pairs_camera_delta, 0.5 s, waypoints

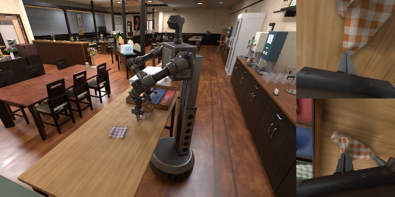R -7 55 1500, 0 89 45, 10 45 -89, 2. L -95 202 1411, -1 89 45, 95 14 -27, 2. Base. Camera 841, 0 -89 -45

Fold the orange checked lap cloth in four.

R: position x=+0 y=+0 z=-1 grip=+1 | L: position x=+0 y=-19 z=-7 rotation rx=+0.4 ry=+0.1 rz=-0.2 grip=+1 | base forward=+0 left=+0 turn_left=+0.1
